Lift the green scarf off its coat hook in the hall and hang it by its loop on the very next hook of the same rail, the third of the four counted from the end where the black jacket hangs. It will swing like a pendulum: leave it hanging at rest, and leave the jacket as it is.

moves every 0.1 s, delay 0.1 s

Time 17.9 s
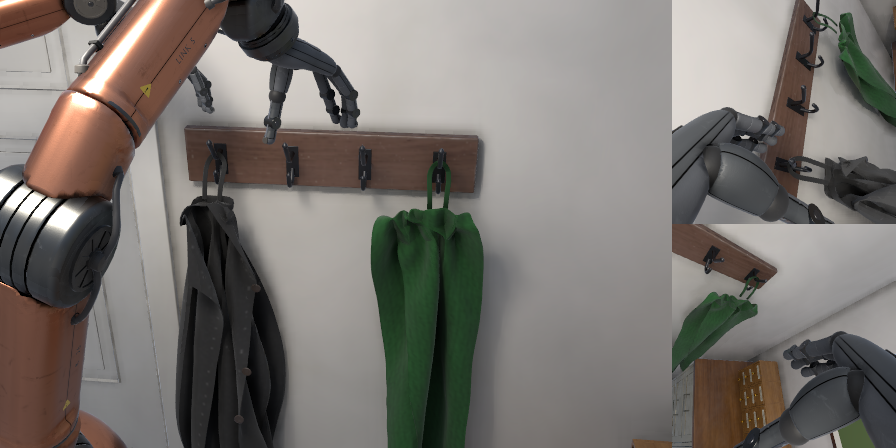C527 R491574456500600500578500562081t513490603i518589604m503590605r489590602e441572387 L442593522500600500422500438081t513510603i518411604m503411605r489410602e352572489

hold
R501500501
R502501502501501500500
R505504504502501501500
R508506506503502501500i500499500m500499500r500499500
R511509509504503501500
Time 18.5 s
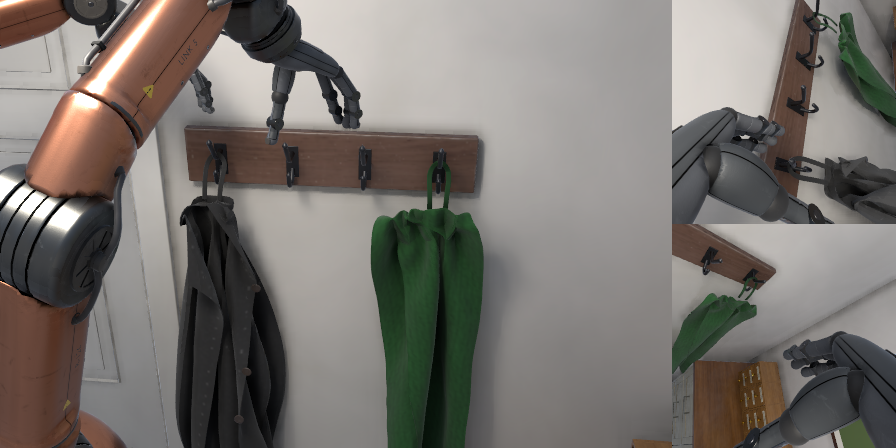C527 R493575458499600502579500561081t513490603i518589604m503590605r489590602e441572387 L442593522500600500422500438081t513510603i518411604m503411605r489410602e352572489

R514511511506503501500t500501500
R517514514507504502500m500499500
R519516516508504502500t500502501i500499501m500498500r500499500
R521519519509505503500t500501500m500499500
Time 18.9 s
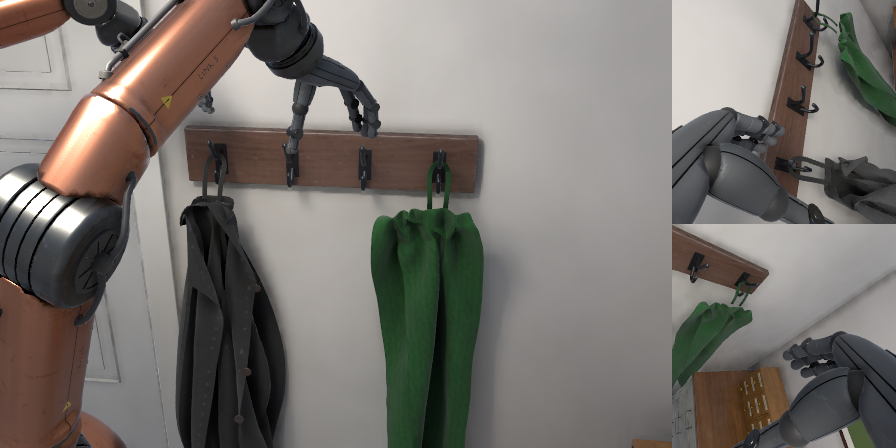C527 R500581463497599511582496556081t513491603i518588604m503588605r489589602e443572388 L442593522500600500422500438081t513510603i518411604m503411605r489410602e352572489

R522520520510506503500t500501501m500498500r500498500
R524521521511506503500m500499500r500499500
R525522522511507503500t500501500i500499500m500498500r500498500
R526523523512507503500r500499500
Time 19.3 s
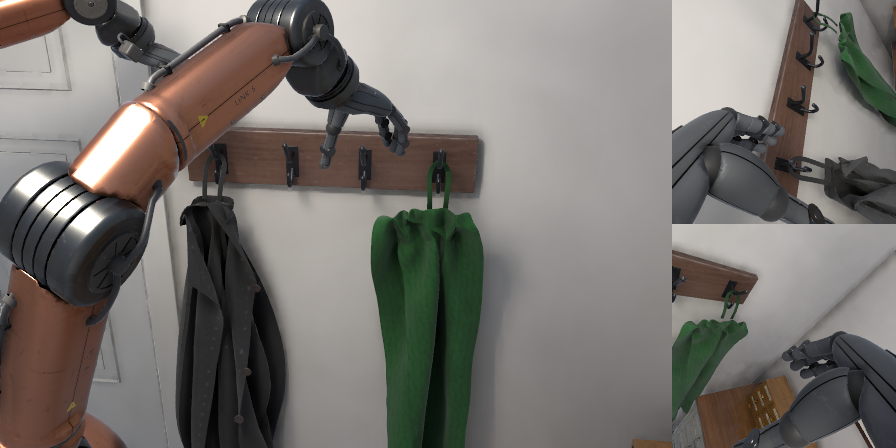C527 R510590473494596527587492548081t513492604i518587605m503587605r490587602e448573391 L442593522500600500422500438081t513510603i518411604m503411605r489410602e352572489

R526524525513507503500t500502500i500499500
R525523526513508504500i500499500m500499500r500499500
R524522527514508504500t500502501i500498500m500498500r500498500
R522521527514508504500
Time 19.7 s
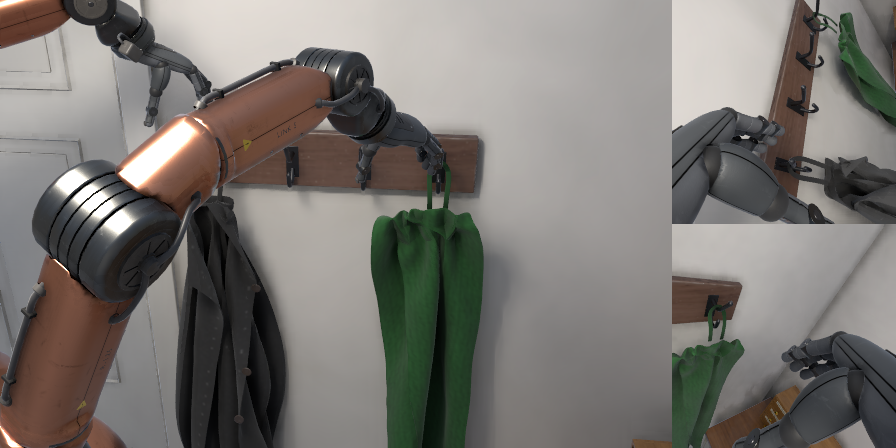C527 R522600485493589546593489536078t513494604i518585605m503585605r490586602e454576396 L442593522500600500422500438081t513510603i518411604m503411605r489410602e352572489

R520520526514509504500t500502500i500498500
R518519526514509503500t500505501i500498501r500499500
R517518524514508503500t500510501i500495501m500498500r500498500
R516517524514508504500t500503500i500497500
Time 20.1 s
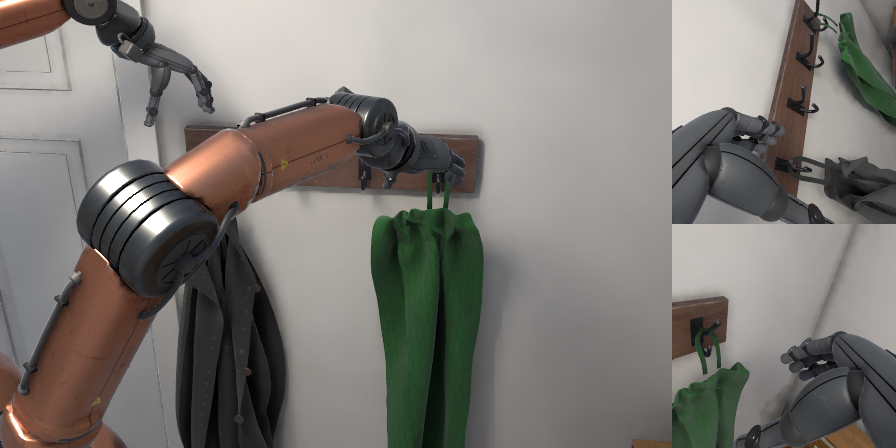C527 R531609497495577564597488521073t513497605i518583606m503584605r490584602e460579403 L442593522500600500422500438081t513510603i518411604m503411605r489410602e352572489

R514515523514508504500t500509501i500494500m500496500r500498500
R512514522513508503500t500499500i500501500m500498500
R510514519512507503500t500496499i500502500
R508513517512507503500r500499500
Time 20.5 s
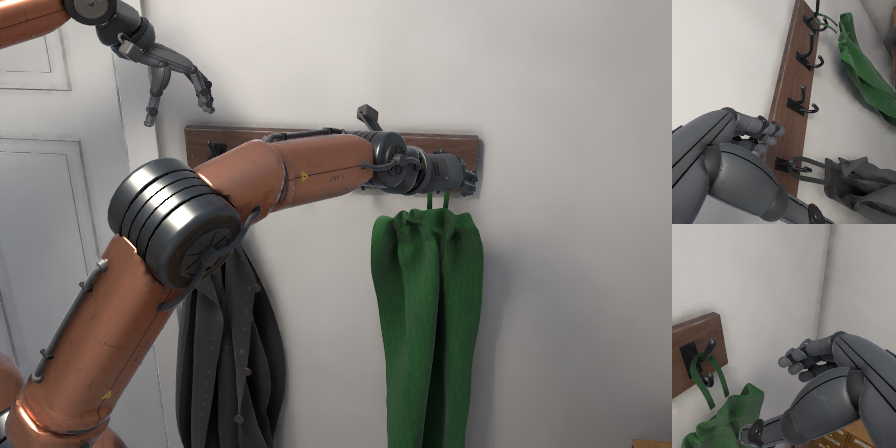C527 R537615508500562579599491507064t513503606i518579606m503581605r490582602e463581412 L442593522500600500422500438081t513510603i518411604m503411605r489410602e352572489

R506511516511507503500m500499500
R504509516510506503500t500501500r500498500
R503508514509505502500t500509501i500496500m500496500
R502507512508505502500t500504500i500499500m500499500
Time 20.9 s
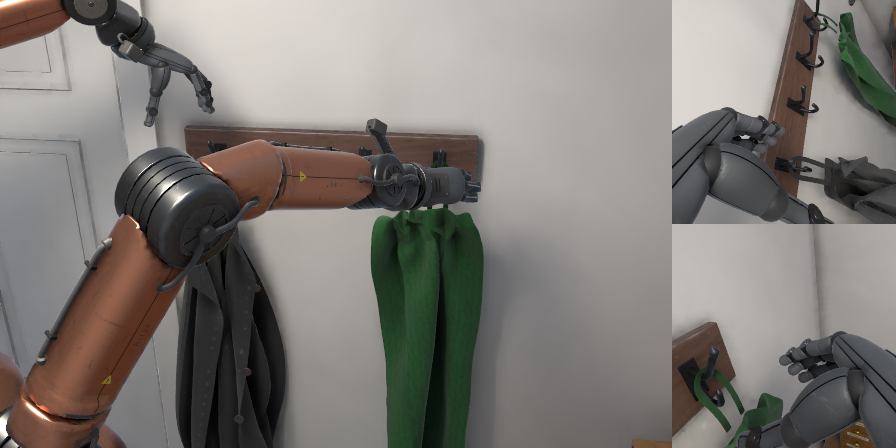C527 R540620515505548588600496497068t513499605i518580606m503580605r490580602e460582423 L442593522500600500422500438081t513510603i518411604m503411605r489410602e352572489

R502506510507505502500t500509500i500496500m500497500r500499500
R501505508505504502500t500496499i500501499m500501500
R501503506504503501500
R501502504503502501500i500502500
